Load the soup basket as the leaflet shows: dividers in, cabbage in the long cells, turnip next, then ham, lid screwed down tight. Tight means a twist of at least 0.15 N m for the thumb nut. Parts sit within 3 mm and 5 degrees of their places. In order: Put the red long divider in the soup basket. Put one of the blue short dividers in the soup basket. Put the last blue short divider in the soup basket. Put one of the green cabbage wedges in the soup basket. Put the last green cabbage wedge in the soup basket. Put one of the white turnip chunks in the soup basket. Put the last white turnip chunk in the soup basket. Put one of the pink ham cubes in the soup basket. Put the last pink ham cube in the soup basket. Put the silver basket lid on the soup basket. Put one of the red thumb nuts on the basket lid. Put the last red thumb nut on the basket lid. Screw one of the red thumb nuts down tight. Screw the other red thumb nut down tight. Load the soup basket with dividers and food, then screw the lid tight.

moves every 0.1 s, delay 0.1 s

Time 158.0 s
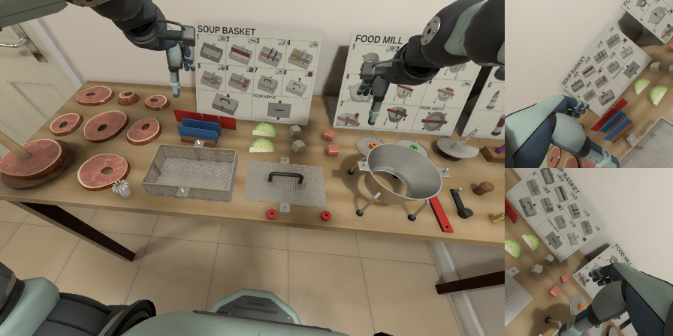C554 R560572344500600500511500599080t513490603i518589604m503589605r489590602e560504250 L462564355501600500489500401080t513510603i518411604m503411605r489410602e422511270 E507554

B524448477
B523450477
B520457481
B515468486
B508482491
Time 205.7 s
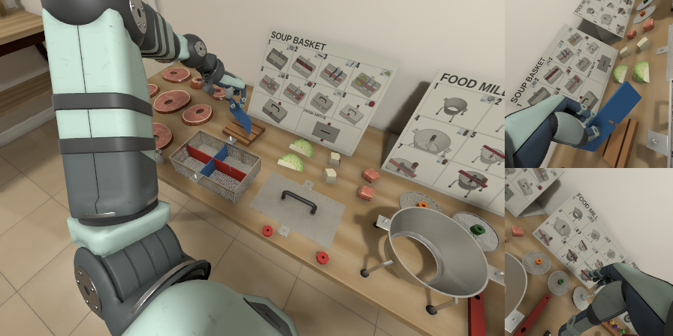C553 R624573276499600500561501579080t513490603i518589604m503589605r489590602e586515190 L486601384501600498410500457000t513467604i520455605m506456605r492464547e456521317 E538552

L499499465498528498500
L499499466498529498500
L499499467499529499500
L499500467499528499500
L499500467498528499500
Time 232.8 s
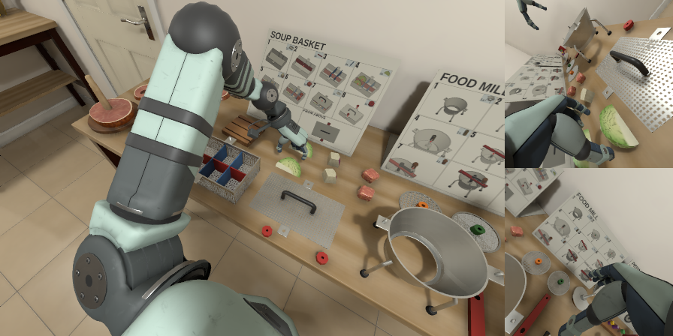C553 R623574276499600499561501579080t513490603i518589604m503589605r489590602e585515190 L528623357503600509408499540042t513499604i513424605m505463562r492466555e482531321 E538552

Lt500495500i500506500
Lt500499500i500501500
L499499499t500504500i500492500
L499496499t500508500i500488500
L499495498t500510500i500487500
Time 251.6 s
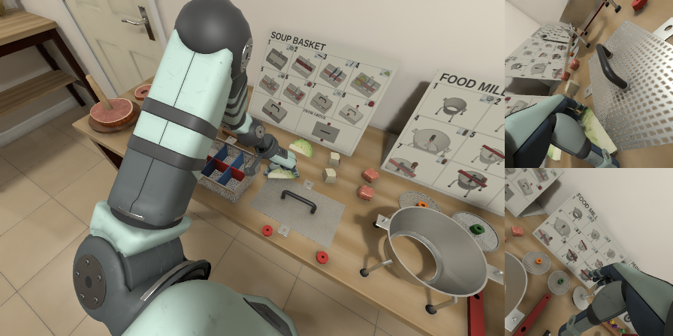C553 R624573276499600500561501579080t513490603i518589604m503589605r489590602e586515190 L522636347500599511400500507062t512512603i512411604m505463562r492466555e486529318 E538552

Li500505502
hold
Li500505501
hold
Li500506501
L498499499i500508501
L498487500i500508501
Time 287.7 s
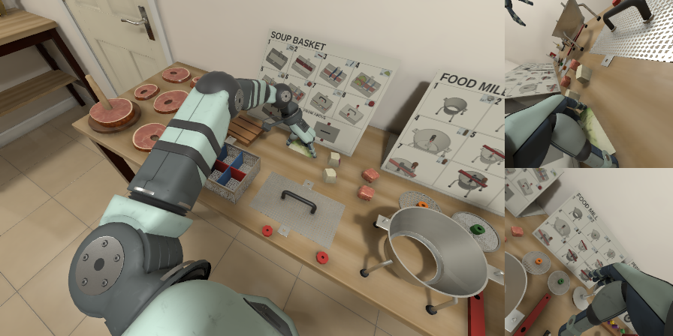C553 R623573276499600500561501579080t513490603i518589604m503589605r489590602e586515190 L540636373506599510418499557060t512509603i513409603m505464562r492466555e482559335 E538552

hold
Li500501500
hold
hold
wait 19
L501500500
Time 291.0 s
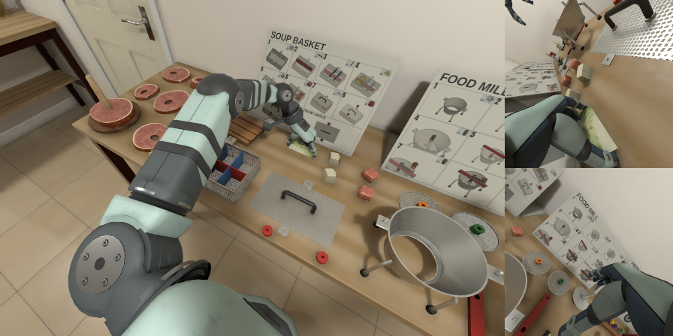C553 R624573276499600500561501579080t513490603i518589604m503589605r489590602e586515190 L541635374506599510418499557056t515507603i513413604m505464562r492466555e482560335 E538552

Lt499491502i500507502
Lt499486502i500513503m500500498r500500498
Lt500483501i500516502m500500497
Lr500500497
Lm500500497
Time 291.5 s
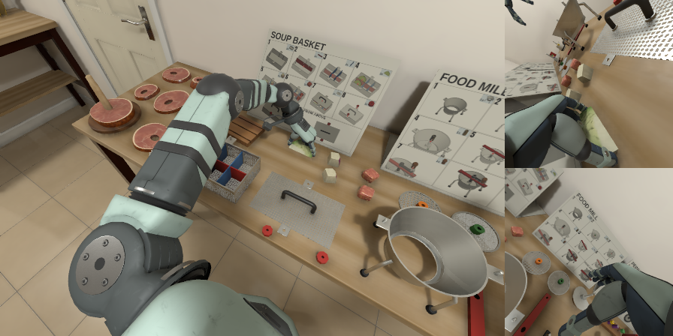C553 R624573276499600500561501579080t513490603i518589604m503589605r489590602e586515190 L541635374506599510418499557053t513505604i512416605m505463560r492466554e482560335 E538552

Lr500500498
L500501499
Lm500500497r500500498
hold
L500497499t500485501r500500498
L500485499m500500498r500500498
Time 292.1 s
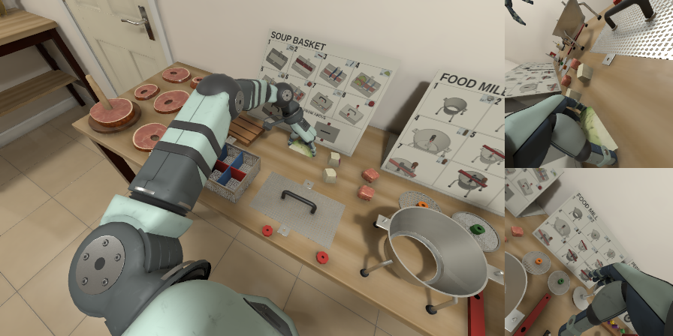C553 R624573276499600500561501579080t513490603i518589604m503589605r489590602e586515190 L541635374506599511418499557052t514504604i512415604m505463555r492466550e482561335 E538552

L499470499
L497457497
L491454495m500499499r500499499
L478460493
L463472490500499500500
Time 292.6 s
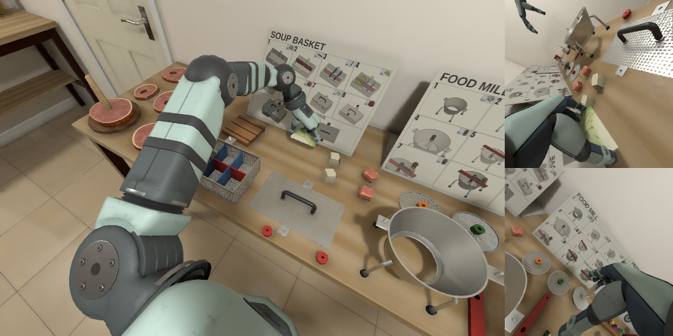C553 R623573276499600500561501579080t513490603i518589604m503589605r489590602e586515190 L539619373507599510418500557052t514504604i512415604m505463553r492466548e479550333 E538552

L452485487
L447495484r499499499
L446500484499499500500
L446501484
L445501484499499501500
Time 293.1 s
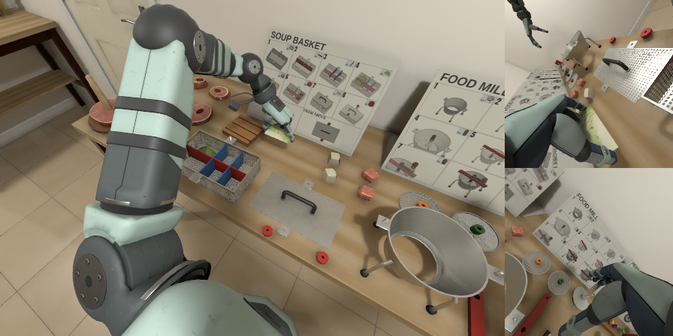C553 R623573276499600500561501579080t513490603i518589604m503589605r489590602e586515190 L515612367507599510417500555052t514504604i512415604m505462553r491464547e468532326 E538552

L445500484
L446499484
L446500485
L446501486499499501500
L446501486
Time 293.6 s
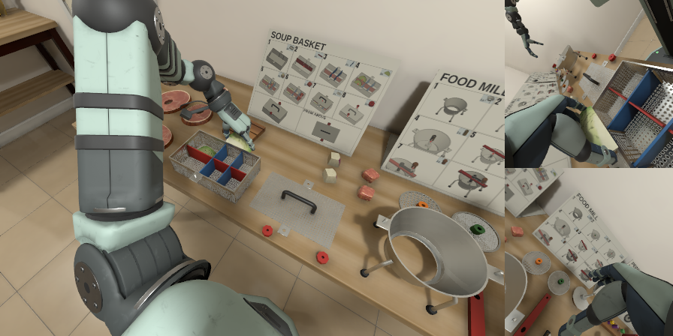C553 R624573276499600500561501579080t513490603i518589604m503589605r489590602e586515190 L486612359506599510416500554052t514504604i512415604m505462553r491464547e458524320 E538552

L447500486500499500500
L449500486500499500500
L454500488
L462503490499499501500
L472509492i501517502r500499500
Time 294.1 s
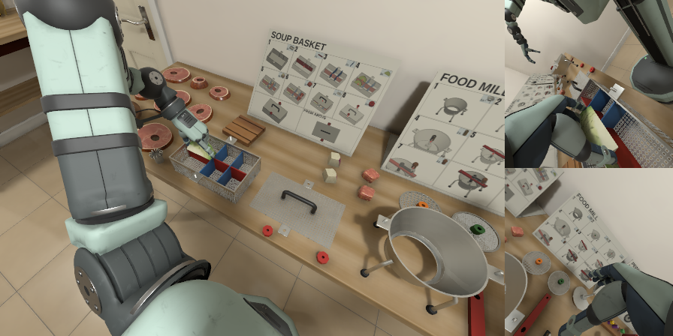C553 R624573276499600500561501579080t513490603i518589604m503589605r489590602e586515190 L459613352506599510415500553052t514504604i512415604m505462553r491464547e448523318 E538552

L483512494
L493507497
hold
hold
L500499498
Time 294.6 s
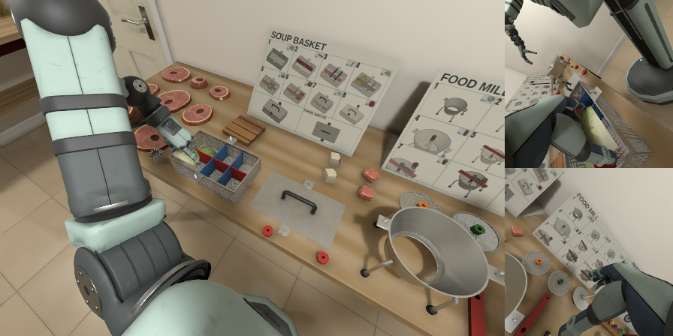C553 R624573276499600500561501579080t513490603i518589604m503589605r489590602e586515190 L450617350505599509415500552052t514504604i512415604m505462553r491463547e444525319 E538552

hold
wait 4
L501499499
hold
hold
hold
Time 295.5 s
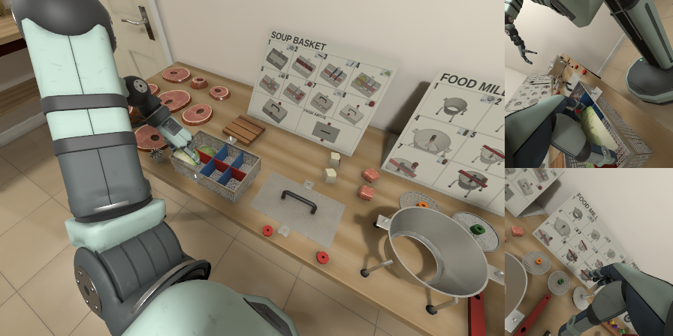C553 R624573276499600500561501579080t513490603i518589604m503589605r489590602e586515190 L451617350505599509415500552052t514504604i512415604m505462553r491463547e445525319 E538552

L501501500501501500500
L503502500501501501500
L503503500501501501500
L502504500
L500504500
L499504500
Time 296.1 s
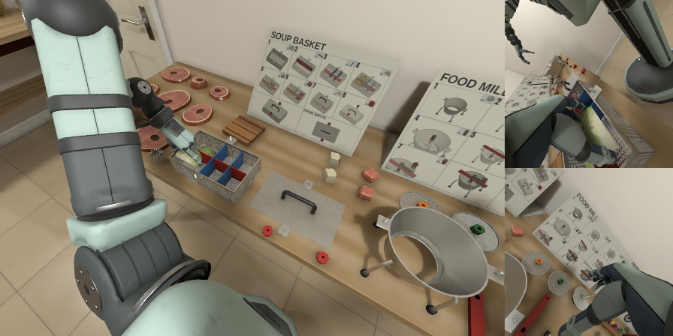C553 R624573276499600500561501579080t513490603i518589604m503589605r489590602e586515190 L452619350505599510415499553052t514504604i512415604m505462553r491463547e446526320 E538552

L499505499
L499505499
L500505499
L500505499e497502502
L500503499
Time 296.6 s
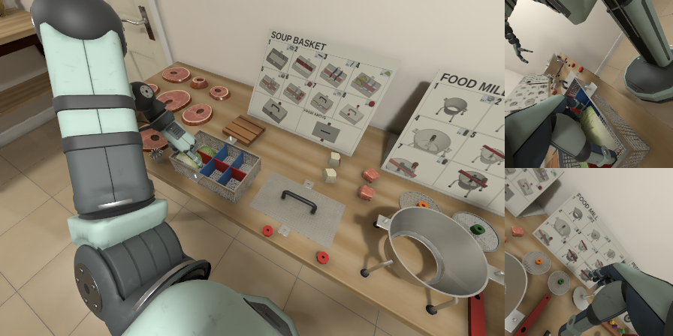C553 R624573276499600500561501579080t513490603i518589604m503589605r489590602e586515190 L451622351504599510415499553052t514504604i512415604m505462553r491463547e446528322 E538552

hold
hold
L500507498
L500515498
L500518499
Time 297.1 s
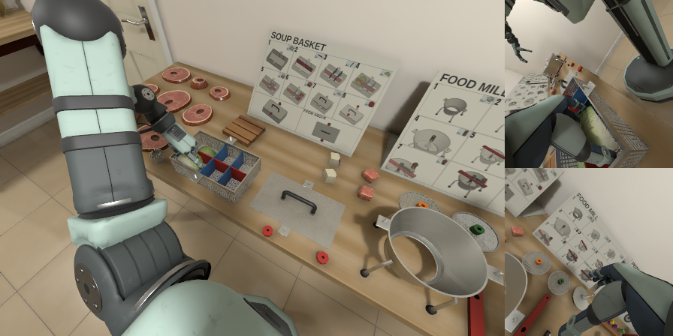C553 R624574276499600500561501579080t513490603i518589604m503589605r489590602e586516190 L451624351505599510415499553052t514504604i512415604m505462553r491463547e446529323 E538552

L499518500t499486501i501517503
L499517499
L500514499
L500508499
hold
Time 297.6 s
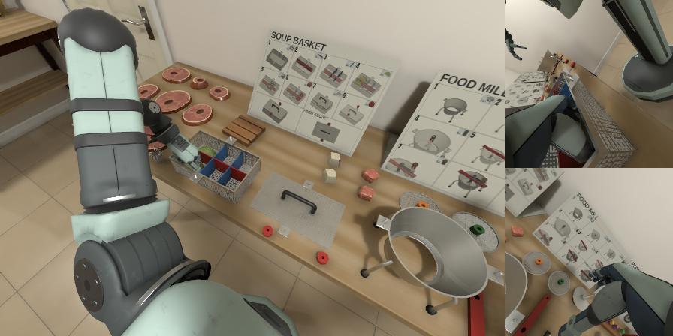C553 R624574276499600500561501579080t513490603i518589604m503589605r489590602e586515190 L451634351505599510415499553052t513504604i513415605m505462553r491463547e446535327 E538552

hold
Lt500490501i500513502
Lt500497501i500504501
Lt500501500i500499500
L500499498
Lt500501500
L500499499t500501500i501500500
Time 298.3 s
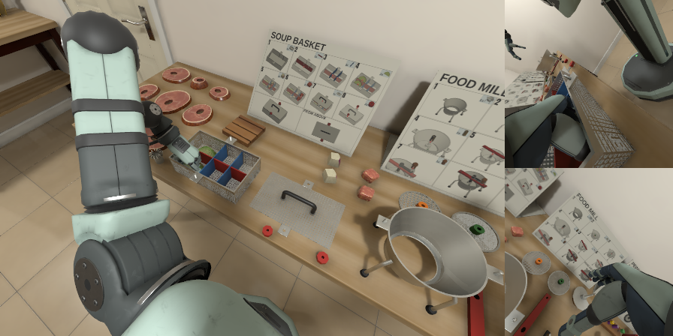C553 R624574276499600500561501579080t513490603i518589604m503589605r489590602e586515190 L451634351505599510415499553055t513505604i512412604m505462553r491463547e445535327 E538552

Lt500503500i500498500
hold
Lt500504499
Li500498499
Lt500505499i500497499
hold
L500498499t500505498i500496498
L499490499
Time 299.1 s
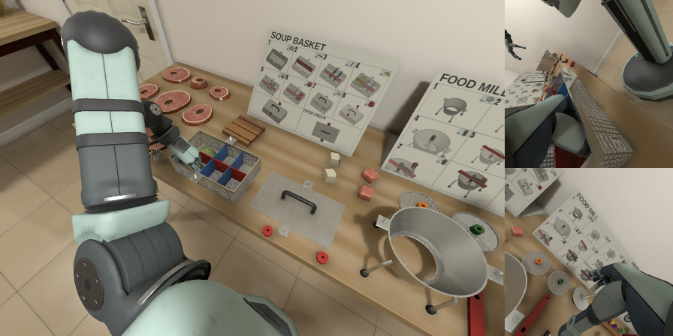C553 R624574276499600500561501579080t513490603i518589604m503589605r489590602e586515190 L451634351505599510415499553056t513506605i513413604m505462553r491463547e445535327 E538552

L499481499i500495498
L499476499
L500475498t500504499
L500474499i500494497
L500473499t500503499i500493497
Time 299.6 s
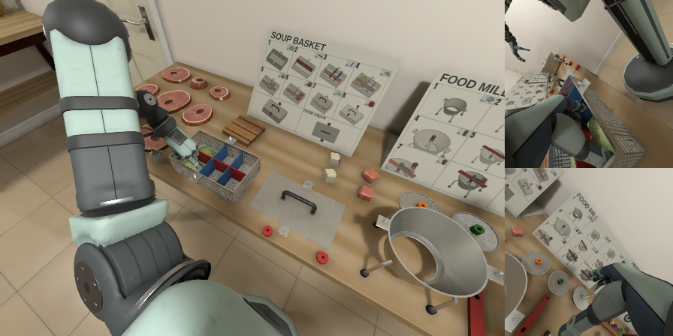C553 R624574276499600500561501579080t513490603i518589604m503589605r489590602e586515190 L451625351504599510415498553056t514507604i513413605m505462553r491463547e446530323 E538552

L500472499
L500473499t500502500i500497499
L500483499t499500501i500502501m500501504r500502503
Li500504501m500500505r501503505
L500499499t500498500i500504501m500500505r501502505
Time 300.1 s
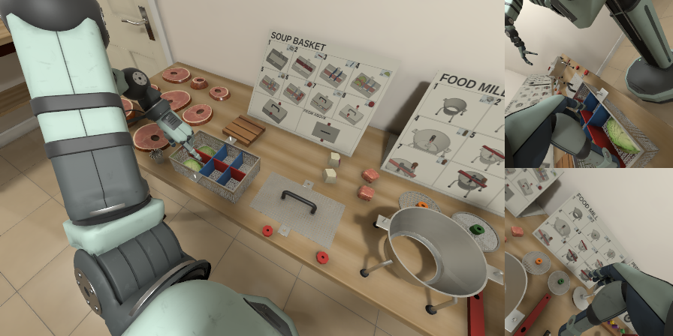C553 R624574276499600500561501579080t513490603i518589604m503589605r489590602e586516191 L451613351504599510415498553060t513510604i513410603m505463554r491464547e444523317 E538552

Lt500498501m500500505r500501505
Li500502501
Lt512494502i501496499m500500507r500500503
Lt538470497i503482492m498492528r500500514
Lt548445483i507471482m497456544r498479541
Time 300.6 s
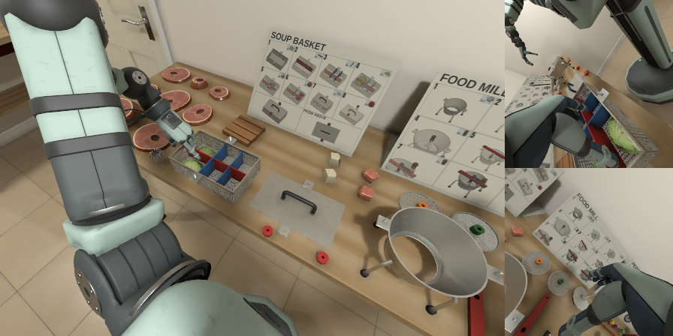C553 R624574276499600500561501579080t513490603i518589604m503589605r489590602e586515190 L451612351505599510415499553055t516506605i513413605m505463562r491466555e444523317 E538552

Lt532429466i508472480m498419525r495436540
Lt499434462m500419495r494418514
Lt485458474i503493493r496434485
Lt486481489i501498497m501490493r499477488
Lt492496499i500517512m501505504r500495496
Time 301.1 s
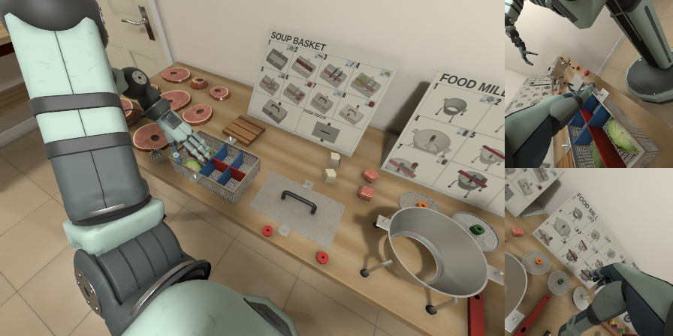C553 R624574276499600500561501579080t513490603i518589604m503589605r489590602e586515190 L451612351505599510415499553029t557421567i522381584m503376591r485389591e444523317 E538552

Lt497507508i497558514m501546517r501517511
Lt494517516i495579486m501581495r504562509
Lt485524518i496560458m501577460r506582477
Lt481519513m498541449r505559450
Lt487513506m500509467
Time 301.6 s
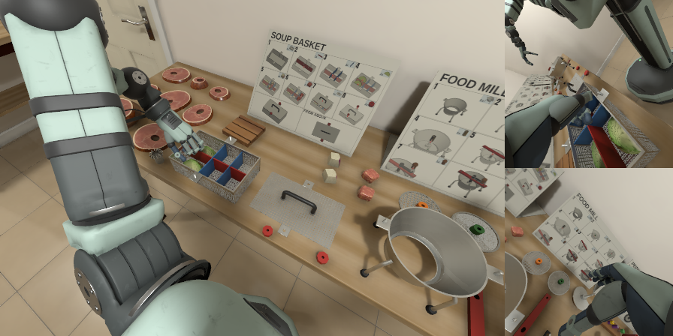C553 R624574276499600500561501579080t513490603i518589604m503589605r489590602e586515190 L451612351505599510415499553000t543431580i518462575m504457587r489447595e444523317 E538552

Lt494505501
Lt498503500i500500496m500500496
Lt506501501i500503501m500502503r500502505
Lt518508504r500500509
Lt514508505r500499509
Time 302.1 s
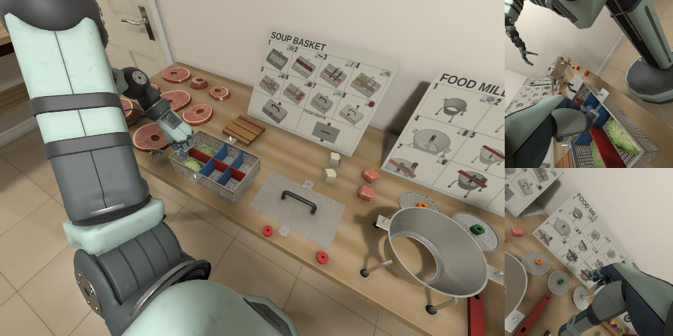C553 R624574276499600500561501579080t513490603i518589604m503589605r489590602e586515190 L451612351505599510415499553000t531443585i517466555m504467555r492469552e444523317 E538552

Lt510506503r499498509
Lt506503501r499498509
Lt504502501r500498508
Lr500499506
Lr500500505
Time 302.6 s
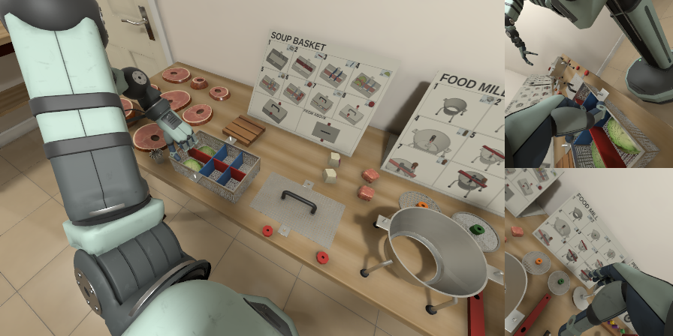C553 R624574276499600500561501579080t513490603i518589604m503589605r489590602e586515190 L451612351505599510415499553000t548451590i517468557m504468558r491467567e444523317 E538552

Lr500501505
Lr500501505
Lr500500505
Lr500500505
Lr500500505
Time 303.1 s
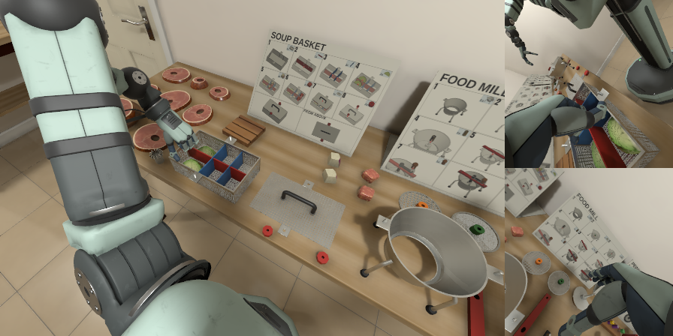C553 R624574276499600500561501579080t513490603i518589604m503589605r489590602e586515190 L451612351505599510415499553000t549452591i517468557m504468558r491468576e444523317 E538552

L502499499r500499505
L514495498500499500500r500499505
L529491498500496500500r500499505
L544492497500493500500r500499505
L552496496501492500500r500499505
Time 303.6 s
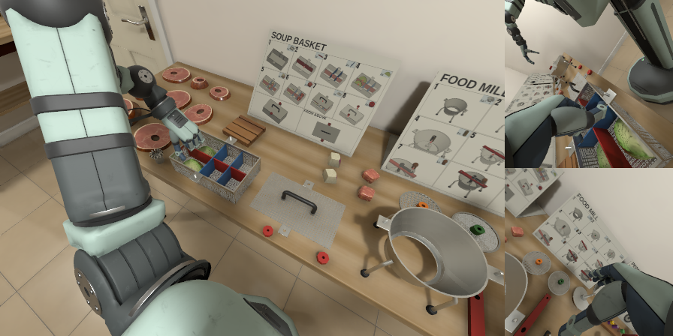C553 R624573276500600500561501579080t513490603i518589604m503589605r489590602e587515190 L458611351504599510414499551000t549452591i517468557m504468558r491467584e448521315 E538552

L554499496501492500500r500498505
L553499497500491499500r500498505
L552499496500491499500r500497505
L552499495501492499500r499497504
L553500495501492499500r499497504
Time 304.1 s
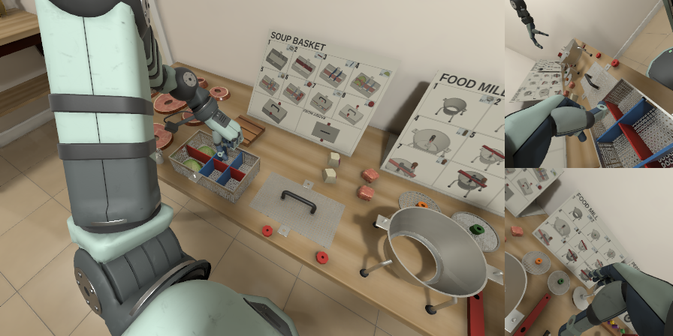C553 R624574276499600500561501579080t513490603i518589604m503589605r489590602e586515190 L486610350503599511407499537000t549452591i517468557m504468558r491464593e462516311 E538552

L555500496501492499500r499497504
L555499497501491500500
L554498498501491500500
L554499499500492499500
L554500499500492499500
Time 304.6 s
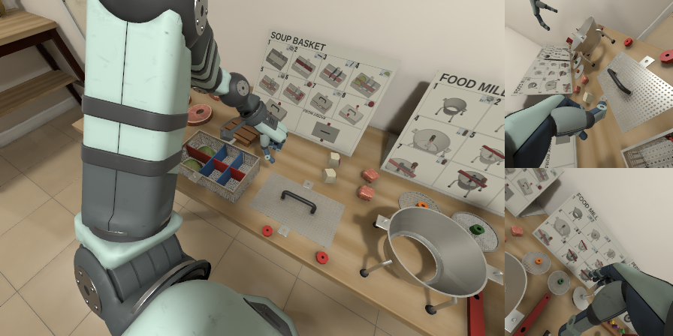C553 R624574276499600500561501579080t513490603i518589604m503589605r489590602e586515190 L515610348501599512402498522000t549452591i517468557m504468558r490460598e478515306 E538552

L554501498501492499500
L553501498501491499500
L553501497501490499500
L550504497501490499500
L539515496501493499500
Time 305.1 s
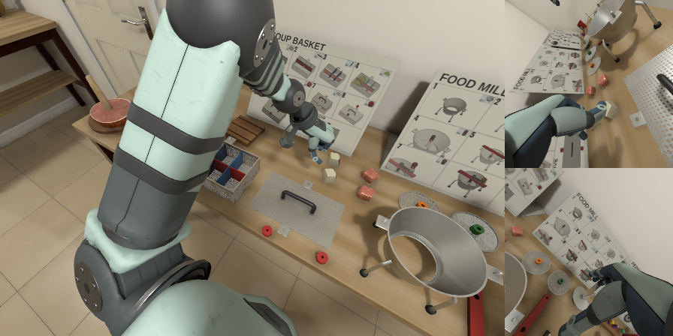C553 R623574276499600500561501579080t513490603i518589604m503589605r489590602e586515190 L544611348500599513400499505000t549452591i517468557m504468558r490460598e492519301 E538552

L526526497
L512530499
L503528500
L498517500
L498505499
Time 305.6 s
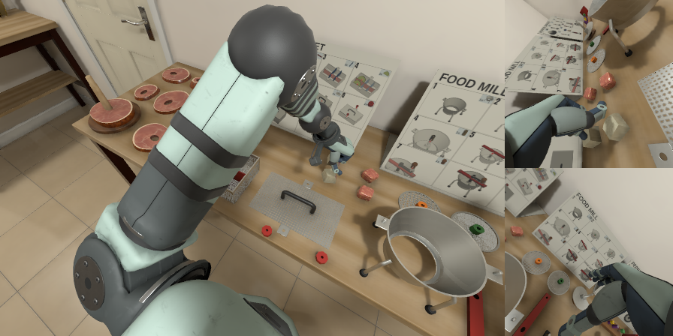C553 R623574276499600500561501579080t513490603i518589604m503589605r489590602e586515190 L557623347499599513400499499000t549452591i517468557m504468558r490460598e502528303 E538552

hold
hold
hold
hold
hold
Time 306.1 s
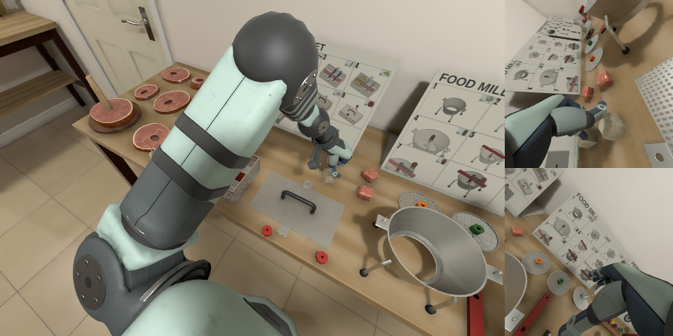C553 R623574276499600500561501579080t513490603i518589604m503589605r489590602e586515190 L557625347500599513400500499000t549452591i517468557m504468558r490460598e503529304 E538552

hold
L497499500
hold
hold
hold
L499509500t500502500
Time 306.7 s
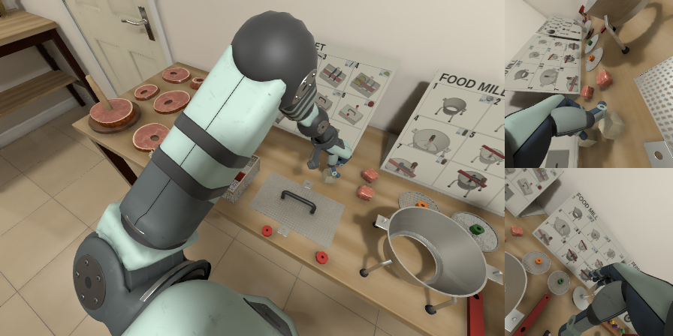C553 R623574276499600500561501579080t513490603i518589604m503589605r489590602e586515190 L557625347500599513400500499000t549452591i517468557m504468558r490460598e503529304 E538552

L499517500500501500500
L499519500t500501500
L498516500
L498510497t500499500
L498505495
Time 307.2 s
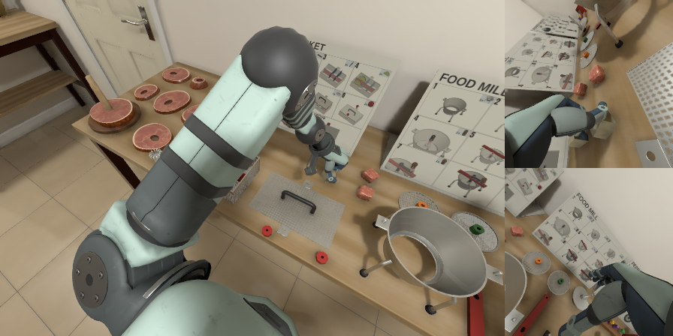C553 R623574276499600500561501579080t513490603i518589604m503589605r489590602e586515190 L557632347499599513400499500000t549454591i517468557m504468558r490460598e504533307 E538552

hold
Lt500501500
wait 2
Lt500499500
Lt500499500
hold
Lt500501500
Lt494502503
hold
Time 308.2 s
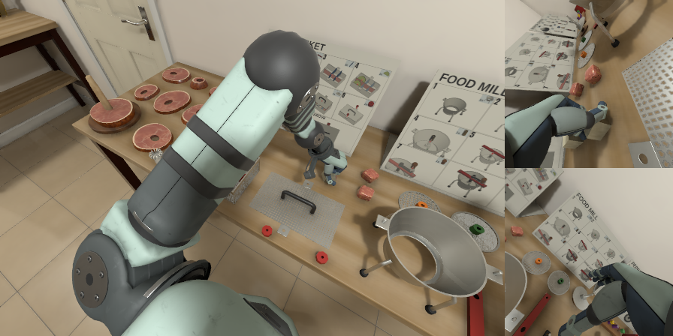C553 R623574276499600500561501579080t513490603i518589604m503589605r489590602e586515190 L557634346500599513400499500000t549453591i517468557m504468558r490460598e505534307 E538552

Lt493500502
Lt494500502
Lt494500502
Lt494500501
Lt494500501
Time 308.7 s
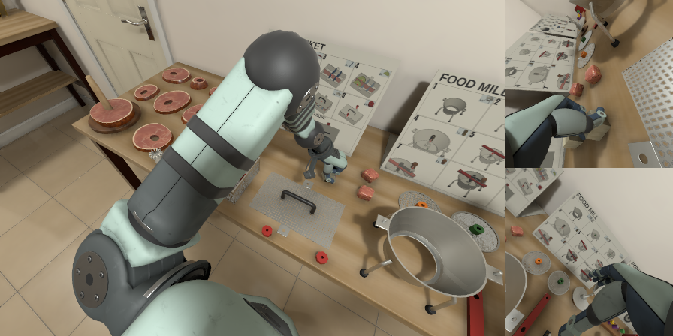C553 R623574276499600500561501579080t513490603i518589604m503589605r489590602e586515190 L557634346500599513400499500000t539455595i517468557m504468558r490460598e505534307 E538552

Lt493501502
Lt493502502r501501499
Lt493503502
Lt493503502r501503498
hold
